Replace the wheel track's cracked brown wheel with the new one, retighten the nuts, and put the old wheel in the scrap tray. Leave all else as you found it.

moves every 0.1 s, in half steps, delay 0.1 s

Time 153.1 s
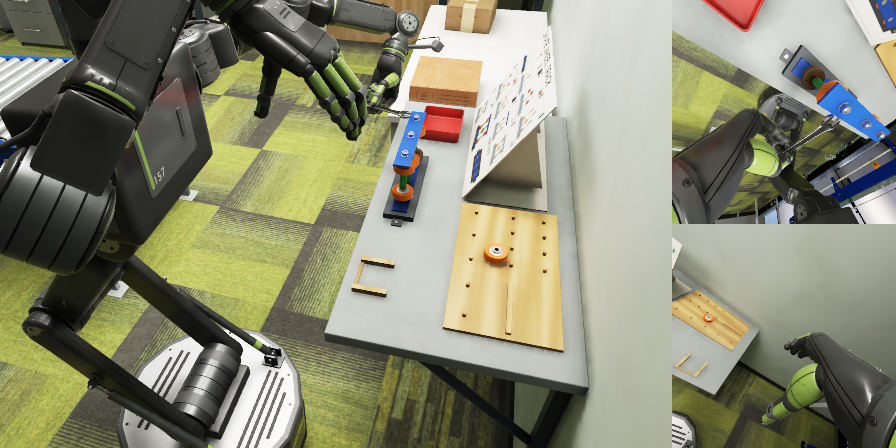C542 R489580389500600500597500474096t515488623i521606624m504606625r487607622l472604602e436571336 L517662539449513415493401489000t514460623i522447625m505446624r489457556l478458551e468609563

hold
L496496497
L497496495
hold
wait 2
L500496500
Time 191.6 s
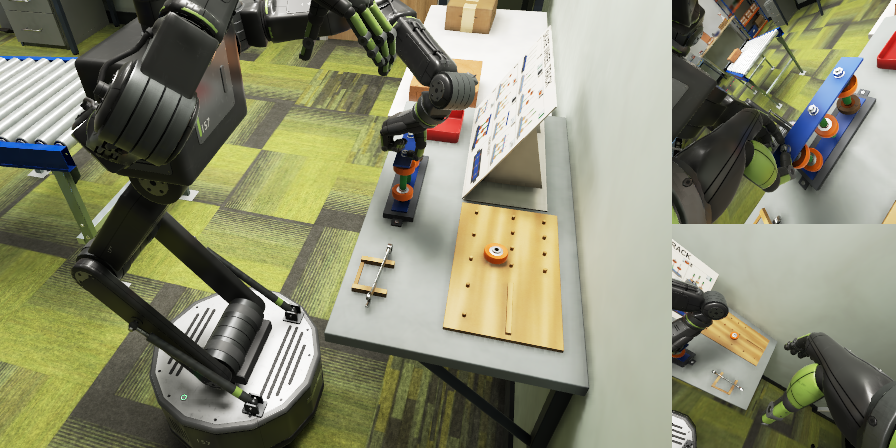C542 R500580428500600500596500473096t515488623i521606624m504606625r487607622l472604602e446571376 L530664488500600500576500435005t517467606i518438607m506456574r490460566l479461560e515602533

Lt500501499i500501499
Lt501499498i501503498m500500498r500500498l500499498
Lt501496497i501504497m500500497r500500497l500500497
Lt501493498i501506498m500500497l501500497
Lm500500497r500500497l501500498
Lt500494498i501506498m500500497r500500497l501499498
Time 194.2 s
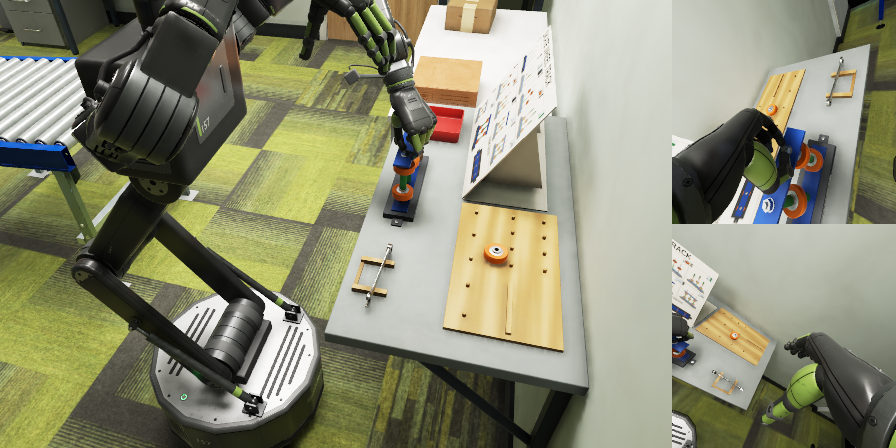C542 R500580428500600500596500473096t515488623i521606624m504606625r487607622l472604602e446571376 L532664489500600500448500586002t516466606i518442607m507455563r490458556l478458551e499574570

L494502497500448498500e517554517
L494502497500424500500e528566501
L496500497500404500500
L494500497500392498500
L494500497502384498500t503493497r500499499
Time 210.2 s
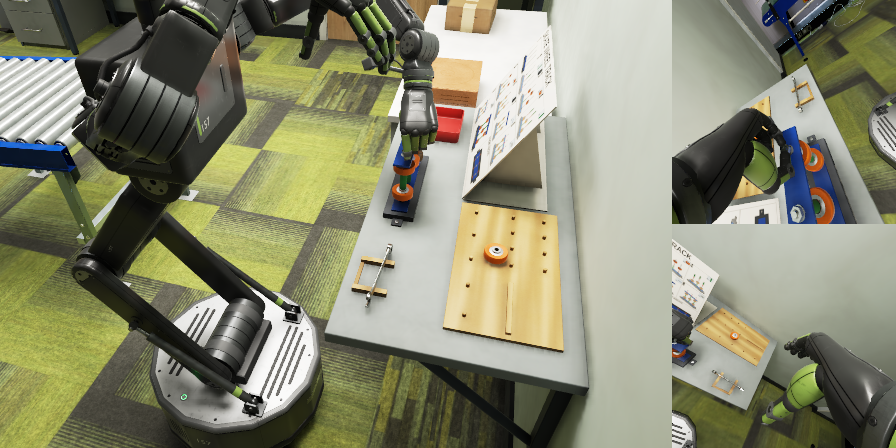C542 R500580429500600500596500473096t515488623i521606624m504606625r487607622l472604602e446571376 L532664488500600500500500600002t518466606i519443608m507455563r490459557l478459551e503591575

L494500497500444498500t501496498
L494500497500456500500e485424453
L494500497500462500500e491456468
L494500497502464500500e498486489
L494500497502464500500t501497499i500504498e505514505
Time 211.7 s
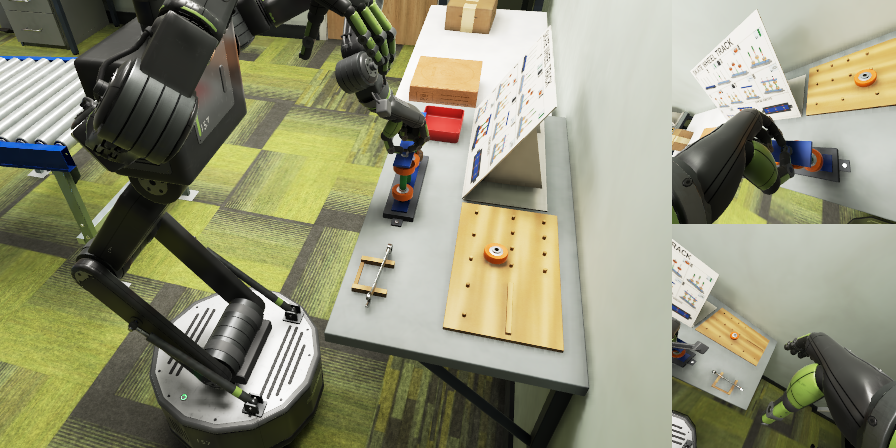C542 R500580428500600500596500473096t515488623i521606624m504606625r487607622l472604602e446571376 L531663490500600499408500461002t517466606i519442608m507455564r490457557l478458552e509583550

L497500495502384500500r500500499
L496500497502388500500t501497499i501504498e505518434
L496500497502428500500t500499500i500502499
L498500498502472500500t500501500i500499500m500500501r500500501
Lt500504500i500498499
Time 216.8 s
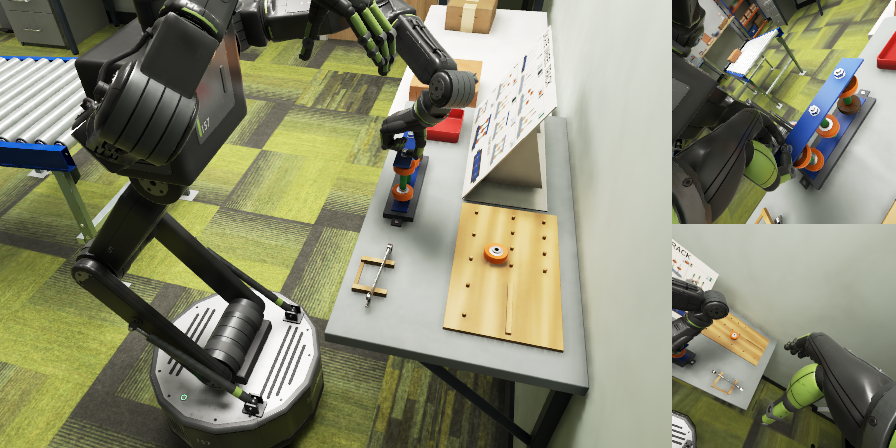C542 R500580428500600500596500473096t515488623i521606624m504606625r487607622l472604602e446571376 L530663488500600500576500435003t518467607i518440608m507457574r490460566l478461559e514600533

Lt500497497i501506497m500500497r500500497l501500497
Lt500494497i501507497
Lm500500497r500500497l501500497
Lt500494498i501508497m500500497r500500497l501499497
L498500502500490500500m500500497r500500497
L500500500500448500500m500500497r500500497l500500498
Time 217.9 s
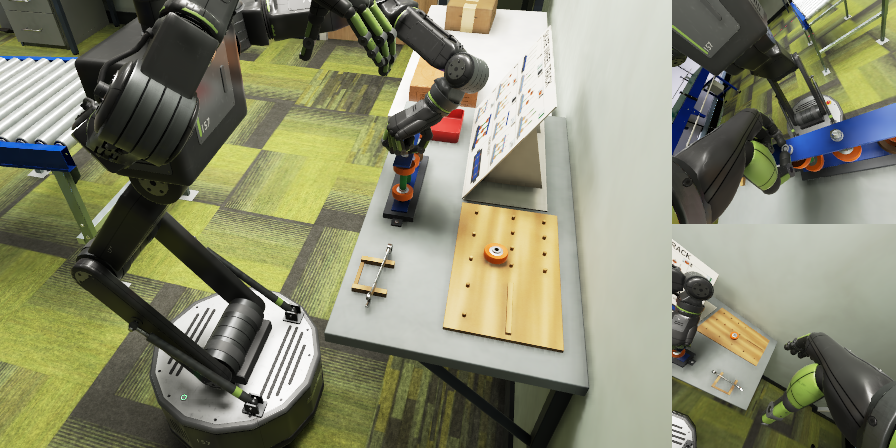C542 R500580428500600500596500473096t515488623i521606624m504606625r487607622l472604602e446571376 L531663487501600500600499509001t518466606i518442608m507457565r490459558l479460552e515602545

L500502502500382500500t500497499r500499499l500499499e473488601
L500502502498384500500m500499499r499499499e466480598
L498502502498386500500
L498502502498392500500t501496498i501506497r499498499l500499500e463464565
L496500501498410500500m500499500
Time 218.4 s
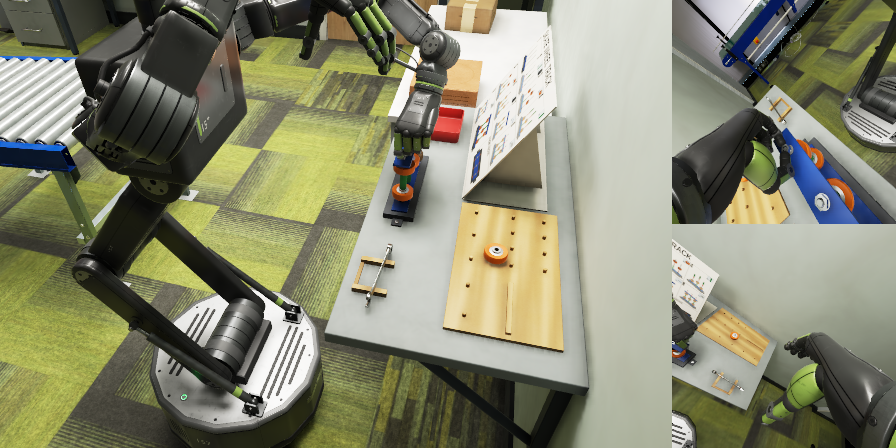C542 R500580428500600500596500473096t515488623i521606624m504606625r487607622l472604602e446571376 L532663488501600501539499592002t517466606i518442607m507456563r490458556l478459551e507598571

L494500499498428500500t501495498e475444518
L494502499498436500500
L494502497500440500500e482416471
L494502497500450500500
L494502497500460500500e488428451
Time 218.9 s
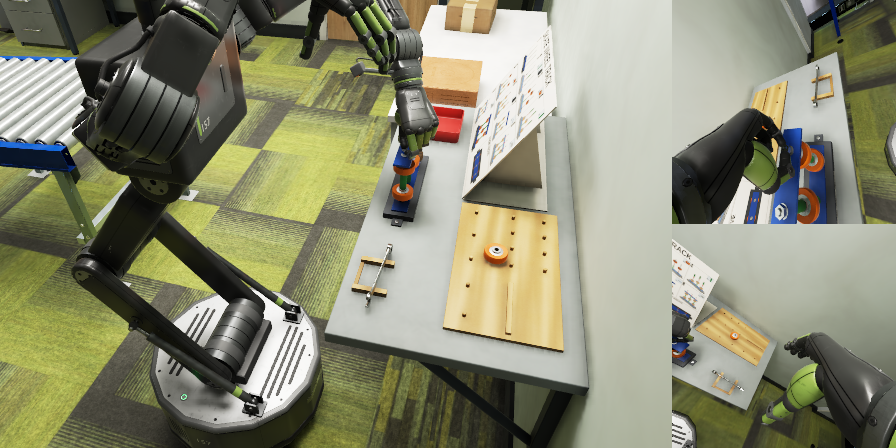C542 R500580429500600500596500473096t515488623i521606624m504606625r487607622l472604602e446571376 L532663489500600500471500596003t517466606i518443607m507455563r489457556l478458551e500581574

L494502497502464500500e493460468
L494502497502464500500e501496494
L494502497500462500500e508526513
L494502497500462500500e513540518
L494502497500444500500e524564516
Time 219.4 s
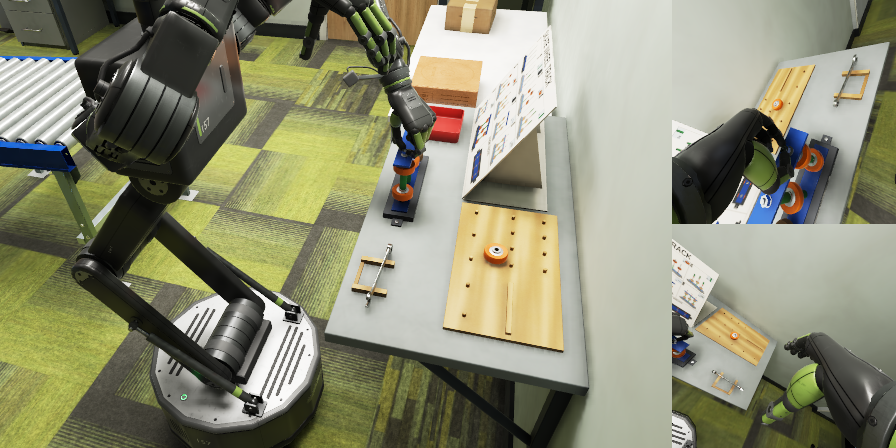C542 R500580428500600500596500473096t515488623i521606624m504606625r487607622l472604602e446571376 L532663489500600500439500579003t517466606i518443607m507455563r489457556l478458551e499574570

L494502497500418498500e532560491
L494502497500400498500
L494502497500392498500
L494502497500386500500e534496394
L496502497502384500500
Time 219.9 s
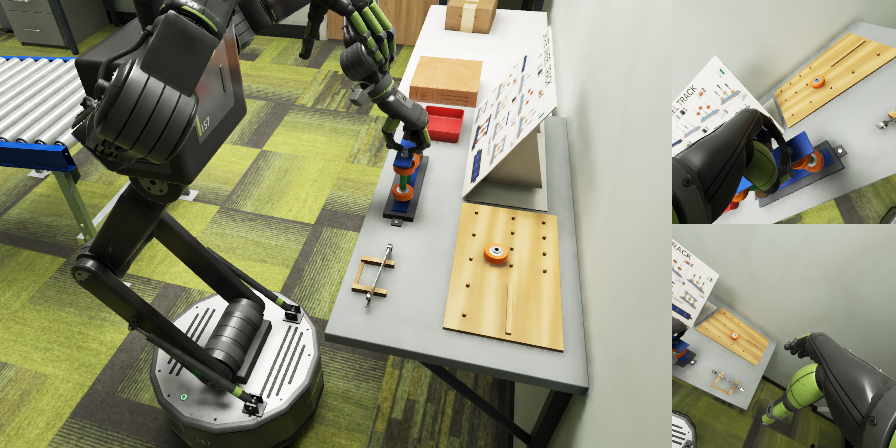C542 R500580429500600500596500473096t515488623i521606624m504606625r487607622l472604602e446571376 L532663490500600500401500515003t517466606i518443608m507455563r489457556l478458551e506584564

L496502497502382500500e522506390
L496502497502382500500i501505498e513504397
L494502497502382500500
L496502497502384498500e508524426
L496502497502406500500t501498499i500503498e503514446
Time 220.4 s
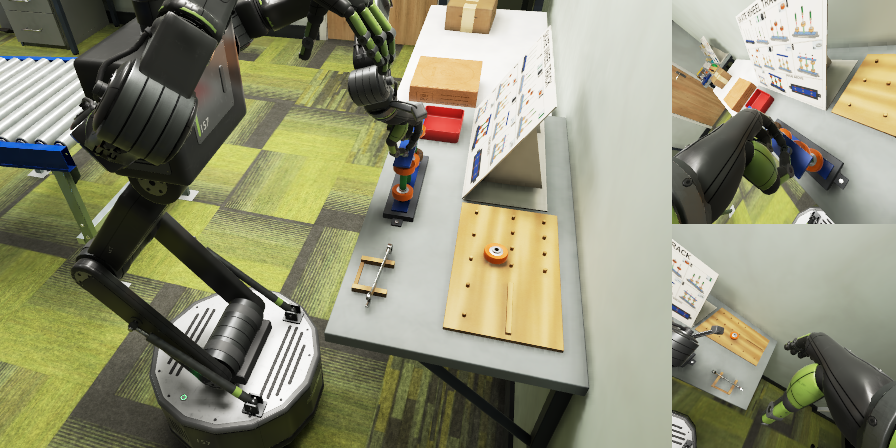C542 R500580428500600500596500473096t515488623i521606624m504606625r487607622l472604602e446571376 L530663489500600500441500419002t517466606i518442608m507455563r489457556l478458551e511585538

L496502497500450500500t500500501i500501499
L498502500t500503501i500499500
L498502502500498500500t500505501i500497500
L498500502t500506500i499493500m500501502r500501502l500501501
Lt500503500m500501505r500502503l501502503
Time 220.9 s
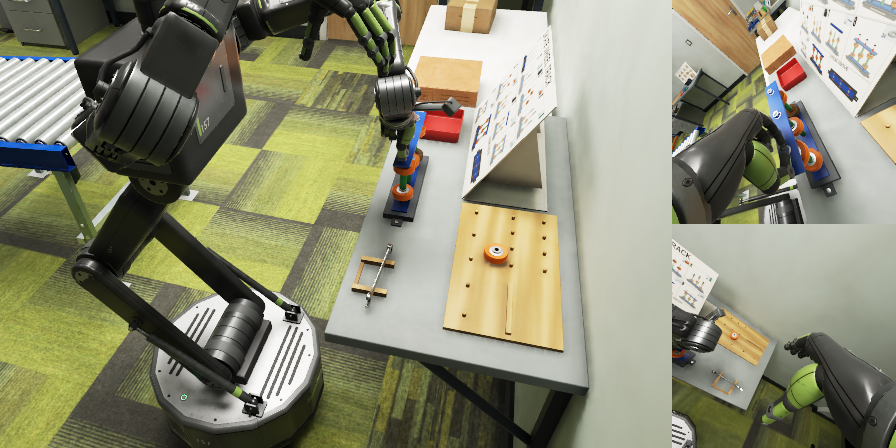C542 R500580428500600500596500473096t515488623i521606624m504606625r487607622l472604602e446571376 L530664489500600500481500402006t517468606i518440608m507455563r489457556l478458551e511586531

Lm500500506r500502507l501502506
Li500499500m500500506r500500505l501501503
L500498502500522500500t501500500m499500505r500500503l500500502
L502498502500568500500i500501500m499501505r500500502l500500502
L501498504500602500500m500501503r500500502e491470545
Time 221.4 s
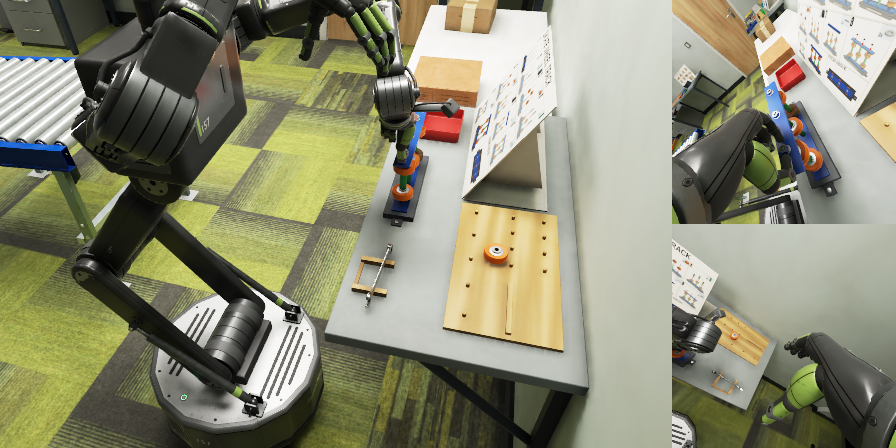C542 R500580428500600500596500473096t515488623i521606624m504606625r487607622l472604602e446571376 L530664489500600500475500403012t517471606i517434608m506456571r490458562l478460556e511586532

L499498504500614500500r500500502
L500498502500616500500r500500502l500500502
L502498502500616500500e485488593
L502496500500616500500r500501501
L500496498500616500500l501501501e474506607
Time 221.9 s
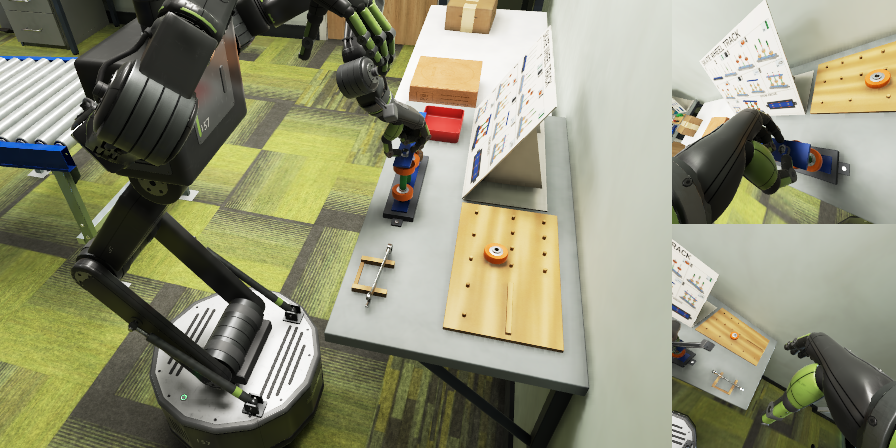C542 R500580428500600500596500473096t515488623i521606624m504606625r487607622l472604602e446571376 L531664489500600501404500471011t518472606i517435608m506457574r490459565l478460559e508580550

L500498500498612500500
L500498500498604500500e470508582
L500498500500594502500e474488546
L502496498500576502500e481478519
L503496496498558500500
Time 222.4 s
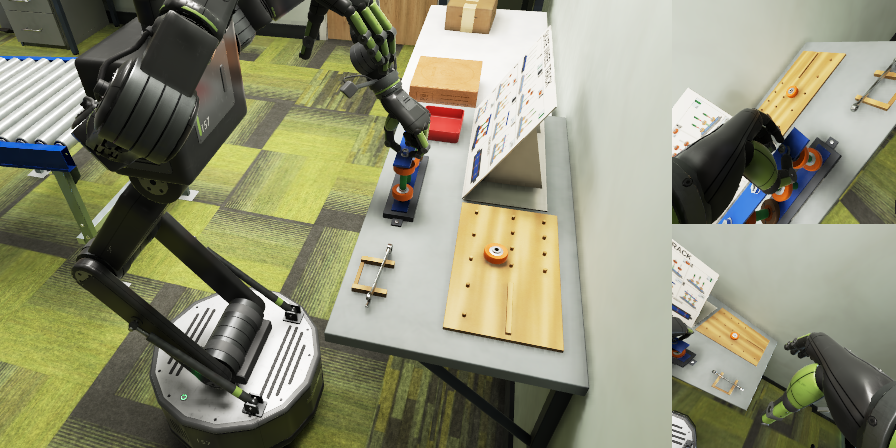C542 R500580429500600500596500473096t515488623i521606624m504606625r487607622l472604602e446571376 L531664489500600502425499566011t518472606i517435608m507457574r490460566l479461560e501581572

L503498496498550500500e496504510
L500498498498548500500e505536521
L500498498498550500500e511568532
L498498500500558500500e513588533
L498498502500562500500e515592517
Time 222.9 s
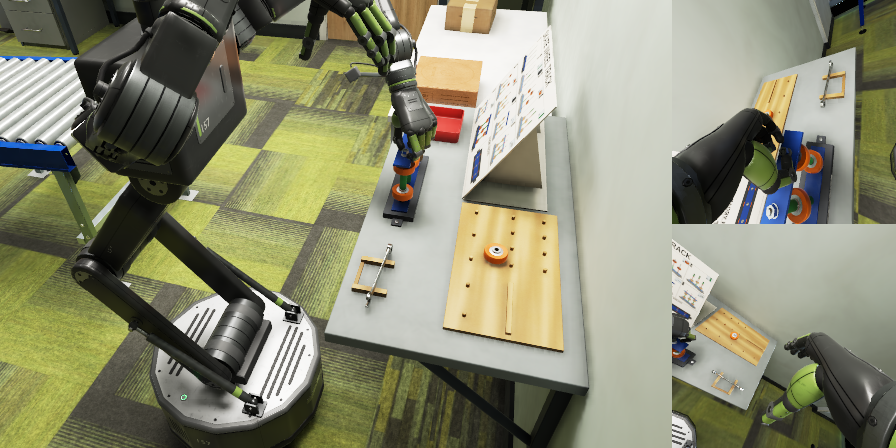C542 R500580428500600500596500473096t515488623i521606624m504606625r487607622l472604602e446571376 L532664488500600500465500594011t518472606i517435608m507457574r490460566l479461560e501586577

L498498500500564500500e515584505
L496498497500574500500e524580480
L496500497500594500500
L496500497500608500500
L496498497500614500500
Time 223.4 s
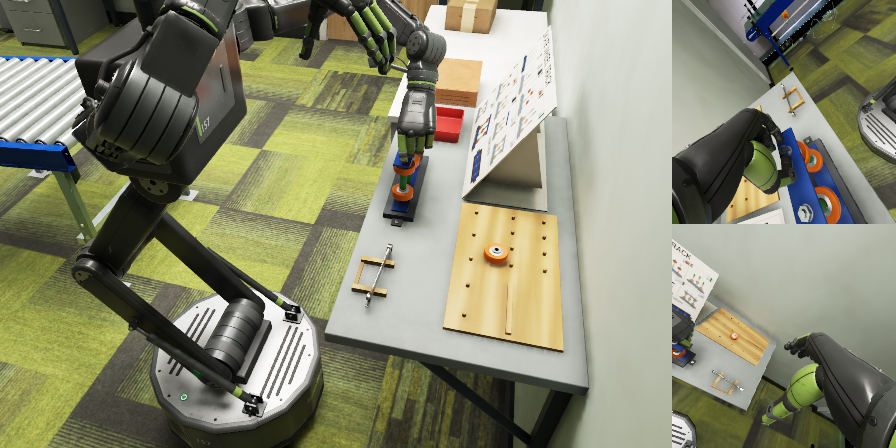C542 R500580428500600500596500473096t515488623i521606624m504606625r487607622l472604602e446571376 L531664488500600501532499595011t518472606i517435608m507457574r490460566l479461560e506607574

L494498497500618498500
Re500500500 L494498499500618498500e530494391
L494498499502618498500
L496496501502618498500e513484399
L496498501502618498500e505462406
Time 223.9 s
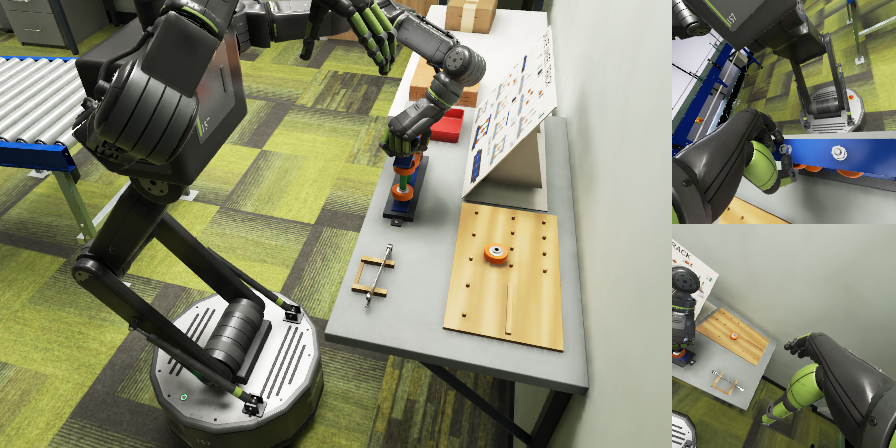C542 R500580428500600500596500473096t515488623i521606624m504606625r487607622l472604602e446571376 L531664487500600499599500516011t518472606i517435608m507457574r490460566l479461560e515610549

L497496504503616496500e499444421
L499494504503594496500e495452444
L499496504502550498500
L499498504
hold
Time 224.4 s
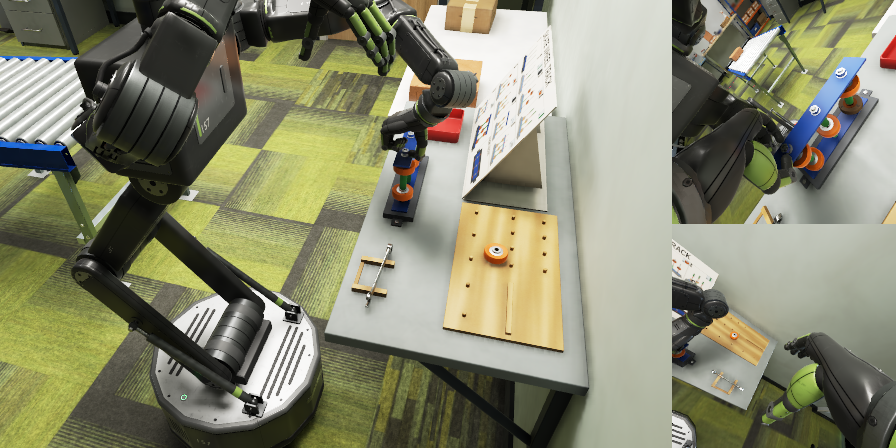C542 R500580428500600500596500473096t515488623i521606624m504606625r487607622l472604602e446571376 L530664488499600500576500435011t518472606i517435608m507457574r490460566l479461560e515601533

hold
hold
hold
Lt500495500i501505500
hold
Li501505500
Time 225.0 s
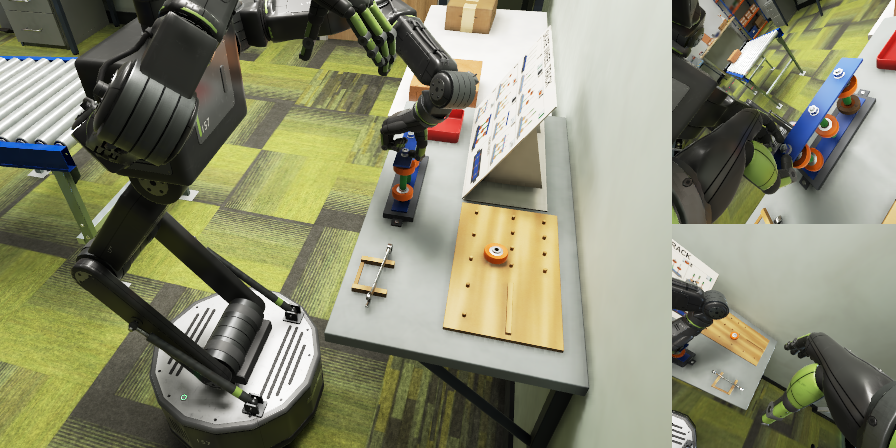C542 R500580428500600500596500473096t515488623i521606624m504606625r487607622l472604602e446571376 L530664488500600500576500435009t518471606i518436608m507457574r490460566l479461560e515601533

Lt500498500i500503500
L498498500500492500500
L498498500500452498500t500502499i500502499
L500498500498408498500t500499498i501504497m500500498r500500498l500499498e504508537
L502498500498386500500t500498498i501504497m500500497r500500497l501500497
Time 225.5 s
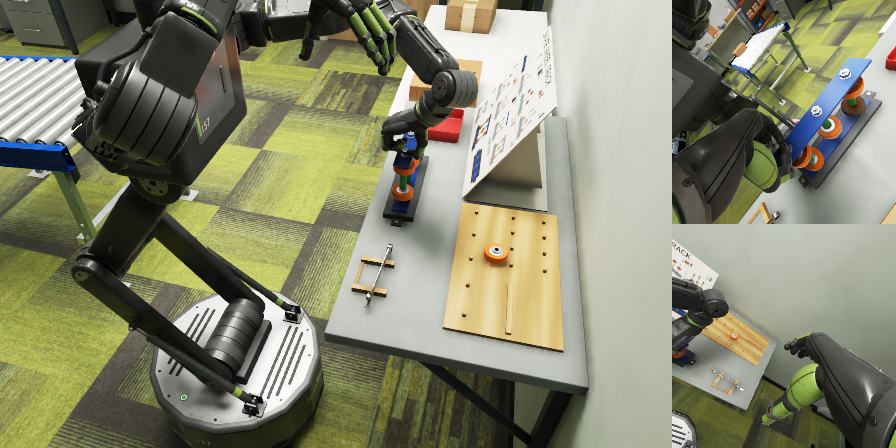C542 R500580428500600500596500473096t515488623i521606624m504606625r487607622l472604602e446571376 L530664488501600500584500446004t518467606i518441608m507457574r490460566l479461560e515602534

L502496502498384500500i501504498m500500497l501500497e498504577
L502496502498384502500t500497499m500500497r500500497l501499497
L502496502498382500500i500504499m500500497r500500497l501500497e482490600
L500496502498382500500t501495498i501506498m500500497l500500498
L500496502498384500500i501507498m500500497r500499497l500500498e465480600
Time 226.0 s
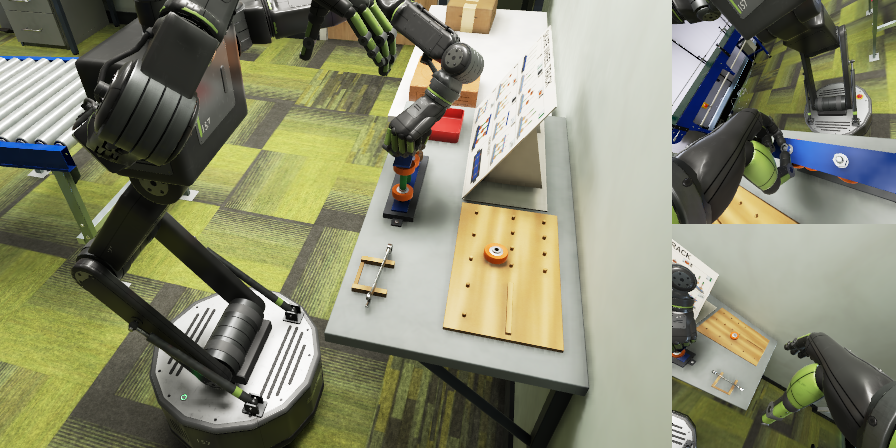C542 R500580428500600500596500473096t515488623i521606624m504606625r487607622l472604602e446571376 L531664487501600501587499548002t518466605i519442607m507457569r490460561l479460555e513602555

L500498502498388500500m500500497l500500498
L500496502498392500500m500500497r500499497l500499498e463460565
L498496502496408499500t500496498i501505497m500500497l500499498
L496496501496428499500t500497499i501504498m500499498r500499498
L496496499498438500500t500498499i500503498l500499499e480438501
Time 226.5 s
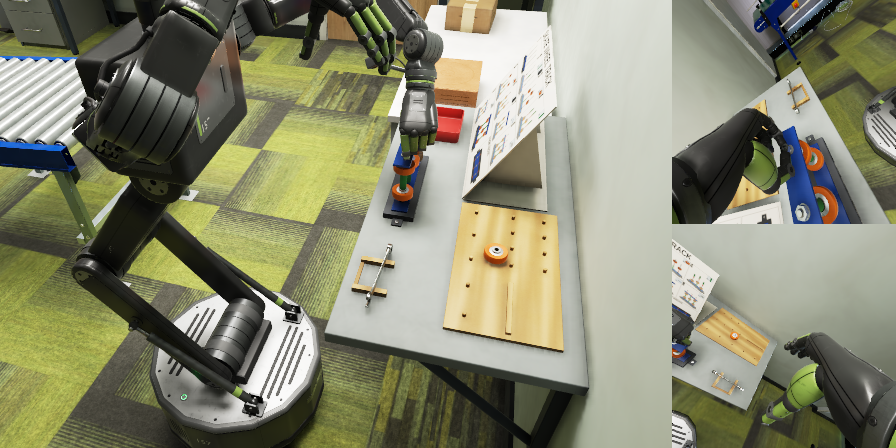C542 R500580428500600500596500473096t515488623i521606624m504606625r487607622l472604602e446571376 L532663488500600501507499600001t518466606i519443608m507457564r490459558l478460552e504593575

L496498499500440498500t500499499m500499501r500499500l500500501
L496498499500448498500m500500502r500500502
L496496499500458498500i500502499m500500503l501501502e486424451
L496496499502462500500i501503499r500500502l501500502e492454464
L494498499502464500500t501498499e498486488
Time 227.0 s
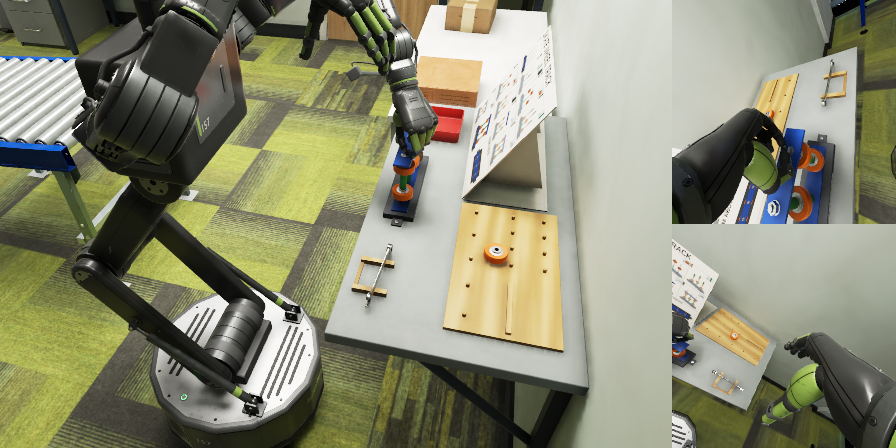C542 R500580428500600500596500473096t515488623i521606624m504606625r487607622l472604602e446571376 L532663489500600500457500590002t517466606i518443608m507456565r490458558l478459553e499574570

L496498499500464500500i501504498e505516509
L496498497500462498500e511536518
L496498497500444498500i500503498l500500499e521558518
L496498499500422498500e529560499
L496496499500404498500
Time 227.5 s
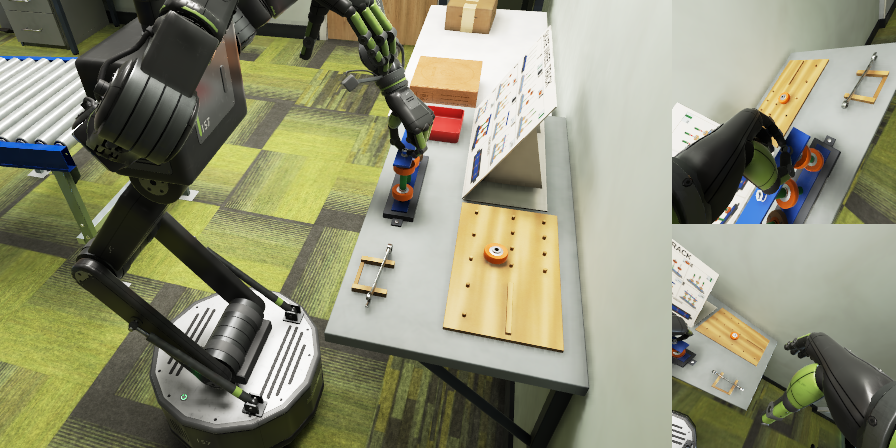C542 R500580429500600500596500473096t515488623i521606624m504606625r487607622l472604602e446571376 L532664489500600500426499567002t517467607i519443608m507456567r490458560l479459554e500579572

L496496497500392498500
L496496497500386498500e534490394
L496496497502382498500t500497498r500500499
L496494497502382498500e522502390
L494490497502382498500m500500499e511500398
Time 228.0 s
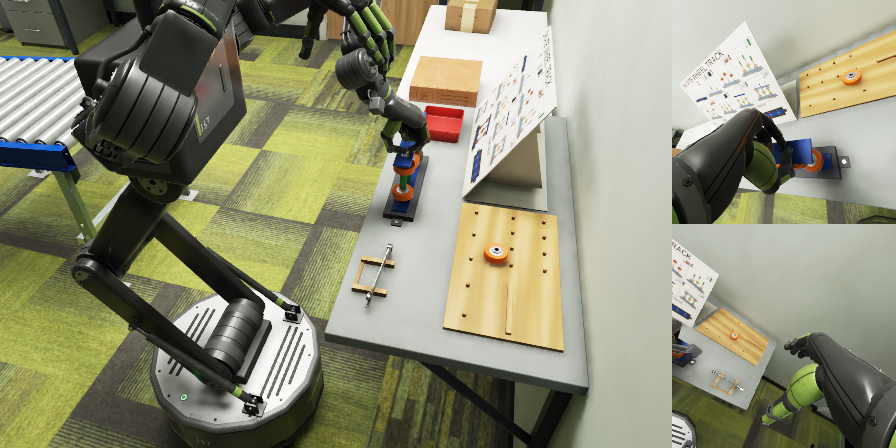C542 R500580428500600500596500473096t515488623i521606624m504606625r487607622l472604602e446570376 L531663490500600499404499474003t517467607i518443608m507456567r490458559l478459553e509583553

L494484497502382500500i501504498e504500412
L496482497502382500500e504510428
L494486499502402500500e501506445
L494492501502448500500r500500499e499502469
L498496502500484500500e500500490
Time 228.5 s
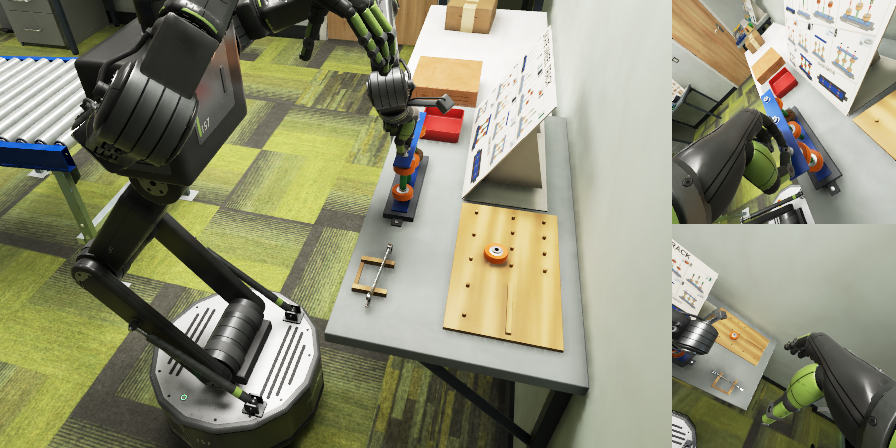C542 R500580428500600500596500473096t515488623i521606624m504606625r487607622l472604602e446571376 L530661489500600500475500403002t517466606i519443608m507456566r490458559l478459553e510584532

L497498504500498500500
hold
L498498500500518500500
L499500494500556500500
L499500492500588500500
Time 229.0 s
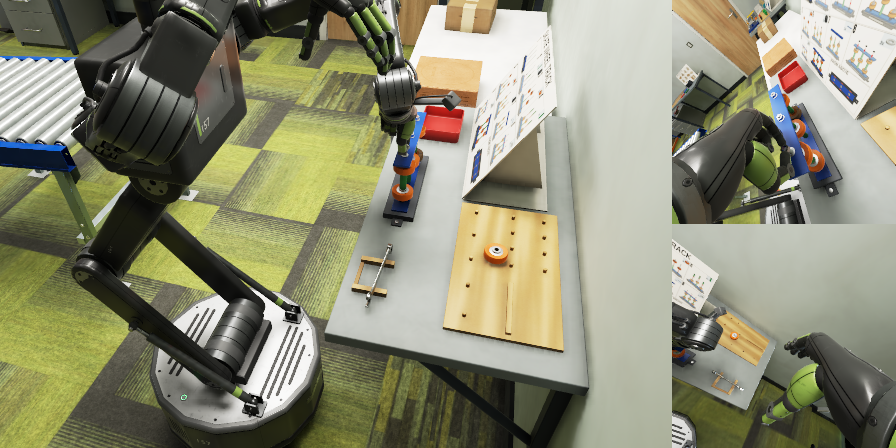C542 R500580428500600500596500473096t515488623i521606624m504606625r487607622l472604602e446571376 L530660489500600500477500403002t517466606i519443608m507456566r490458558l478459553e510583531

L497498491500602500500e491476541
L497498491500604500500e490478551
L498498489500602500500e492486563
L498500489500602500500e492496572
L498504488500602500500e491504580
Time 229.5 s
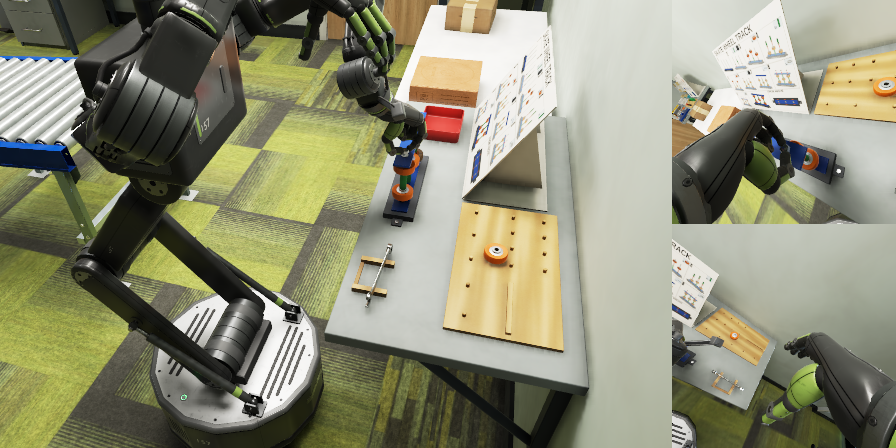C542 R500580428500600500596500473096t515488623i521606624m504606625r487607622l472604602e446571376 L530661486500600501409500458002t517466606i519443608m507456566r490458558l478459553e508578543

L498508489500602500500e488514583
L497510491500602502500e486520585
L499512494498586500500e489522569
L500512498498546500500e496522536
L500510500e504522515
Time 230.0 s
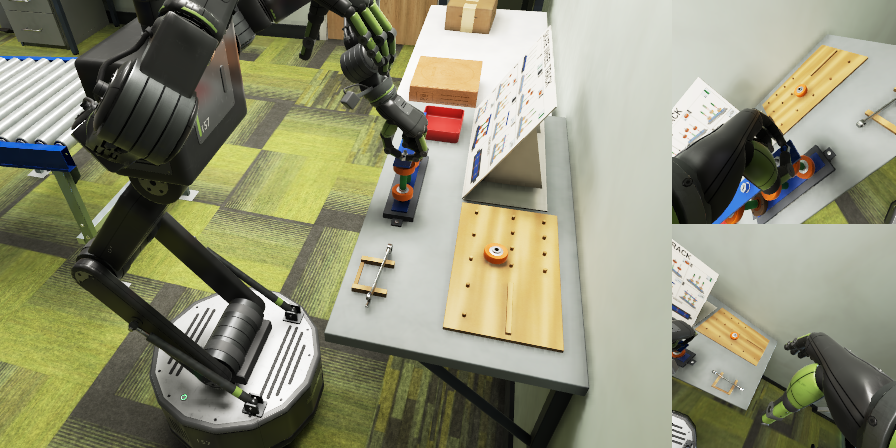C542 R500580428500600500596500473096t515488623i521606624m504606625r487607622l472604602e446571376 L530663483500600501411500546002t517466606i519443608m507456566r490458558l478459553e505581563

Le503514505
L498500500t500499499i500502499
L498498500498500500500t500499500i500501500
L498498502t500502500i500498500
Lt500504500i500496500
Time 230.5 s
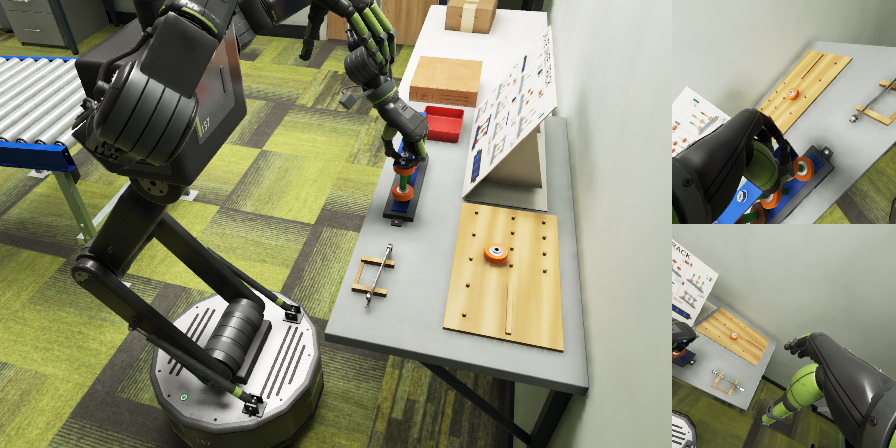C542 R500580428500600500596500473096t515488623i521606624m504606625r487607622l472604602e446571376 L530665482500600500414500551002t517466606i518442608m507456566r490458558l478459553e506584565

Lt500506499i500493499m500500501r500500501l500500501
Lt500505500i499494499m500501505r500501504l500501504
Lt500501501i499497500m500500506r500501504
Lm500500506r500500504l500501504
L498494500t500499500r500500503l501501503
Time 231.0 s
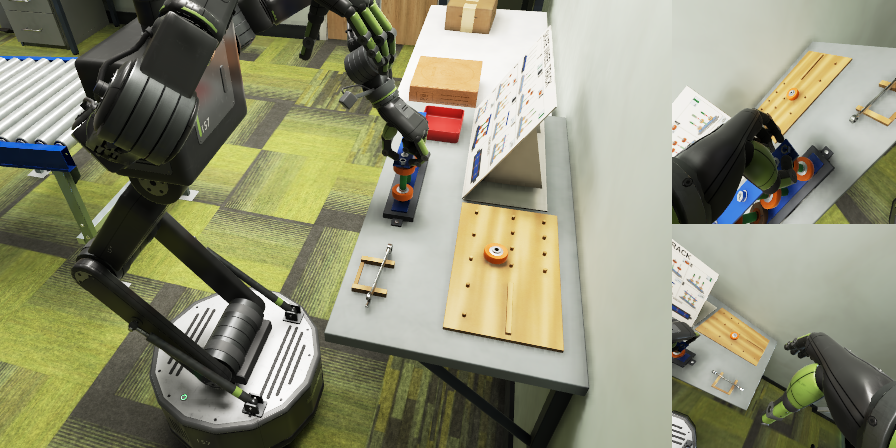C542 R500580428500600500596500473096t515488623i521606624m504606625r487607622l472604602e446571376 L530665483500600500414500551012t517472606i518435607m507456570r490459561l478460556e506585566

L498482502m500500502l500500502
L498470502r500500502l501500501
L498466502m499500501r500500502l500500501
L498470500r500501501
Lm500500501r500501501
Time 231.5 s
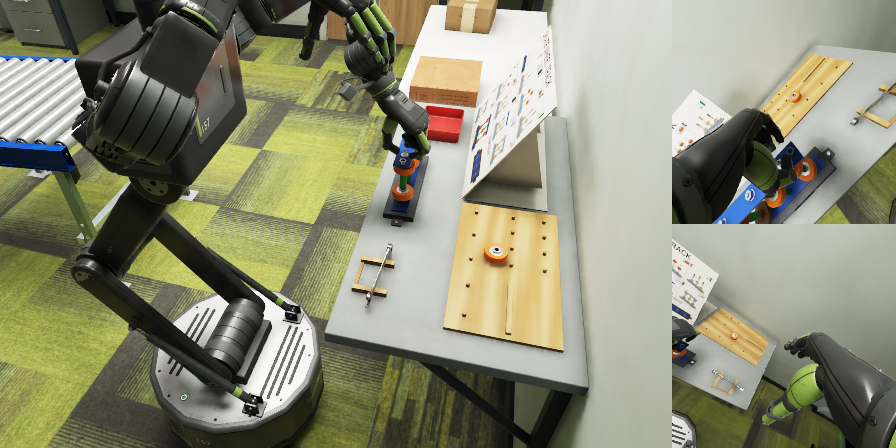C542 R500580428500600500596500473096t515488623i521606624m504606625r487607622l472604602e446571376 L530660483500600500414500551011t517471606i517435608m506456573r490459565l479461559e504582567

hold
L498498502
hold
L499498504500510500500
L502498511500534500500e486492524
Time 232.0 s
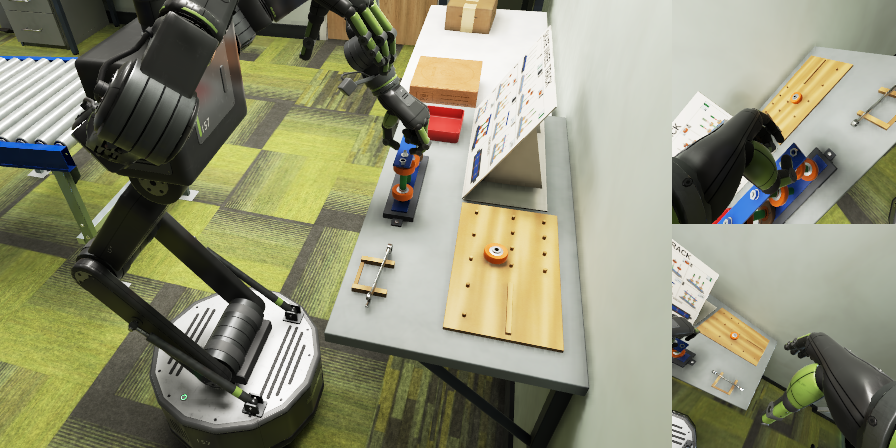C542 R500580428500600500596500473096t515488623i521606624m504606625r487607622l472604602e446571376 L530658483500600500415500552011t517471606i518435608m506456574r490460566l478461560e503581567

L503498519500556500500e478488535
L505496521500564500500
L505498519500560500500e490520535
L506498515500556500500e500552538
L504498515500556500500e502564539
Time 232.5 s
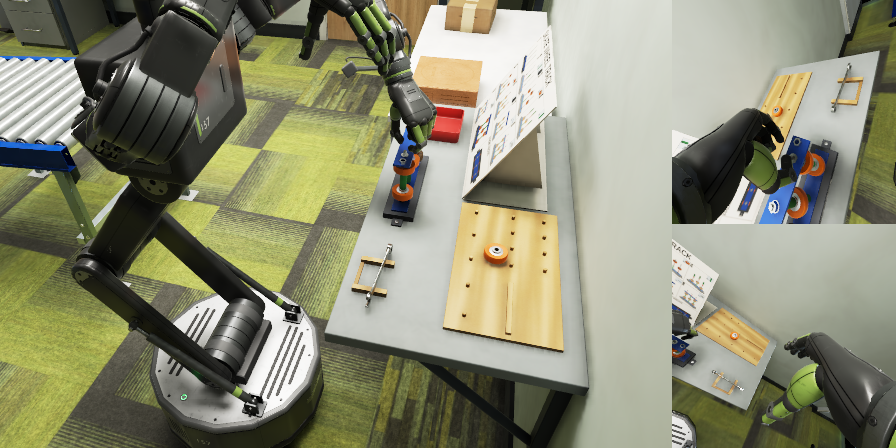C542 R500580428500600500596500473096t515488623i521606624m504606625r487607622l472604602e446571376 L531658487500600500450500587011t517471606i517435608m506456574r490460566l478461560e500581575

L503498519500558500500e504560527
L503496519500564500500
L503496519500568500500
L503498521500576500500
L504502525500590500500e526534468
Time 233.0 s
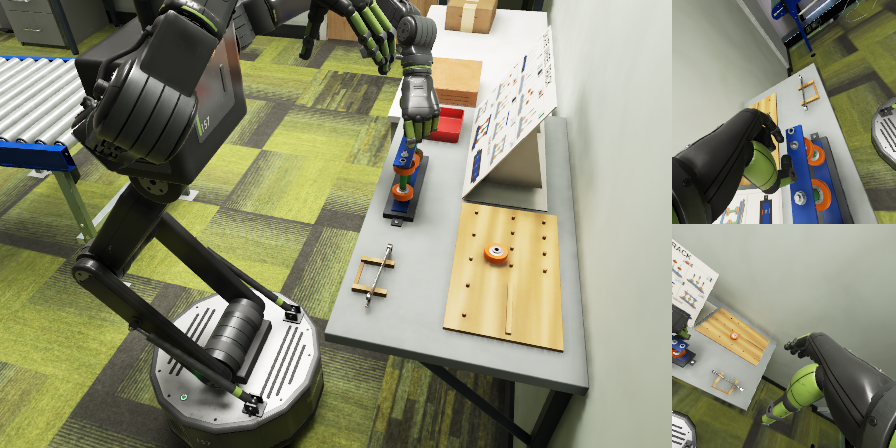C542 R500580428500600500596500473096t515488623i521606624m504606625r487607622l472604602e446571376 L533658492500600501506499600011t517471606i517435608m506456574r490460566l478461560e501596581

L506504527500600500500e533526449
L505504529500602500500e534522439
L503504531500602500500e534512431
L503504533500602498500e530504430
L505504533502602498500e526506429
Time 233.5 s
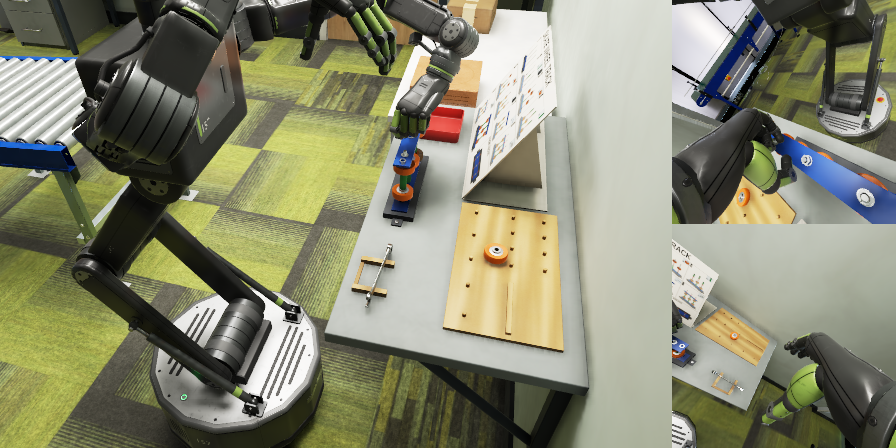C542 R500580428500600500596500473096t515488623i521606624m504606625r487607622l472604602e446571376 L535659500500600499583501556011t517471606i517435608m506456574r490460566l478461560e509603569

L505504531504602499500e522502431
L504502523504580499500e512496449
L502500512502540498500
hold
hold
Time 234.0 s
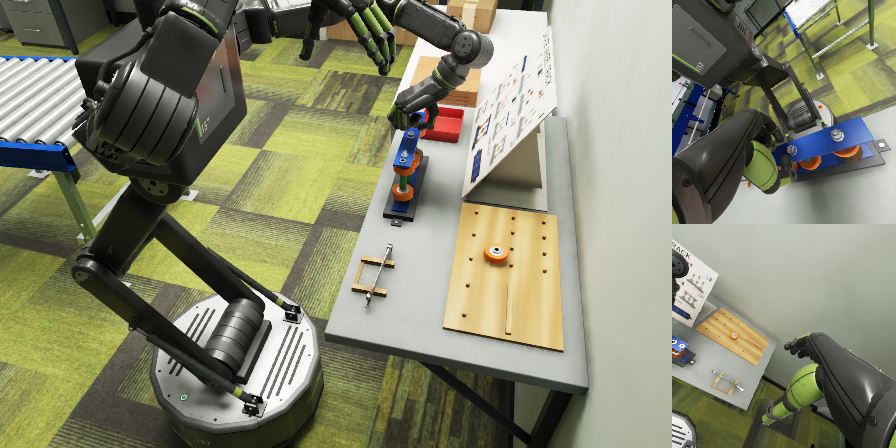C542 R500580428500600500596500473096t515488623i521606624m504606625r487607622l472604602e446571376 L536660506500600499600500494011t517471606i517435608m506456574r490460566l478461560e513604556

hold
L498508502
L498516502
L498518502502502500500
L498514500t500495500i501505500
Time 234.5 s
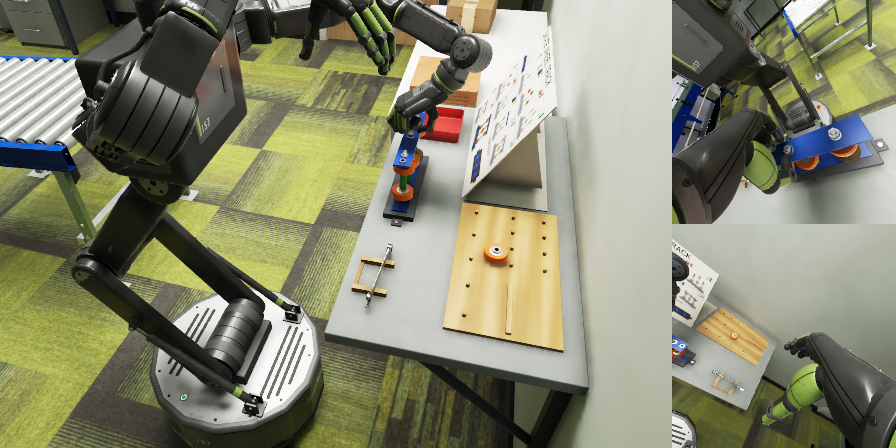C542 R500580428500600500596500473096t515488623i521606624m504606625r487607622l472604602e446571376 L536663506500600500600500494011t517471606i517435608m506456574r490460566l478461560e513605556

L498508500500500500500
Li500505500
Lt500498500i500503500
Li500501500
Lt500498500
Lt500501500i500502499
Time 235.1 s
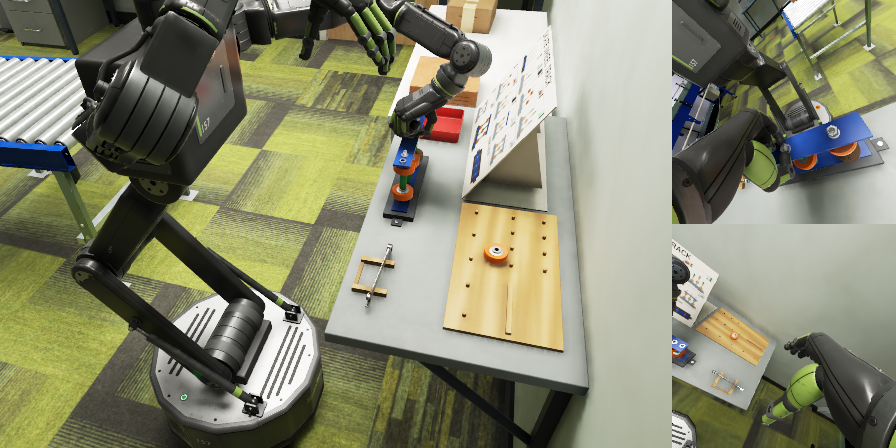C542 R500580428500600500596500473096t515488623i521606624m504606625r487607622l472604602e446571376 L536664506500600500600500494003t517466606i518440608m507456574r490460566l478461560e513606555

Lt501498498i501505497m500500498r500500498l501500498
Lt501496497i502508496m500500497r500500497
Lt501495497i502508496m500500497l501500497
L500498502500492500500t500494497i501509496m500500497r500500497l501500497
L500498500500454498500m500500497r500500497
L500498500500410498500m500500497r500500497l500500498e481502564
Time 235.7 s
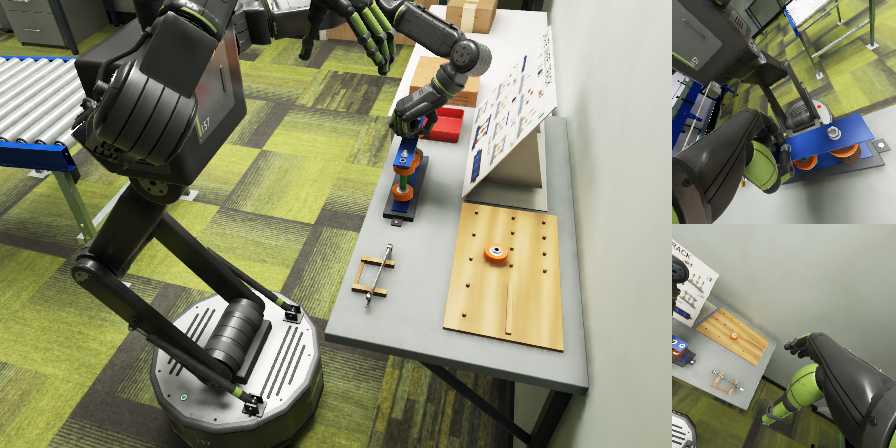C542 R500580428500600500596500473096t515488623i521606624m504606625r487607622l472604602e446571376 L536664506500600501600500500001t518465605i518441608m507456570r491460562l479461556e513606556

L502498500498390500500m500500497r500500497l500500498
L502498500498386500500m500500497l500500498e460498593
L502498502498386500500t500495498i501507496m500500497r500499497l500499498
L502498502498386500500m500500497l500499498e449488587
L502498502500392500500i501507497m500500497r499499498
